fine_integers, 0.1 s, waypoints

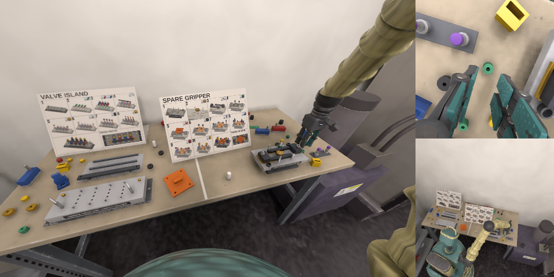R 670 -472 59, 0 0 -100, -26 97 0, 30. Base. Camera 136 0 502, 78 1 -63, 1 -100 0
66959,-47231,5878,4075,-31140,23,2983,0,0,0

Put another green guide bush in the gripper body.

66987,-47200,2836,4086,-31186,0,2983,-2,1,-2
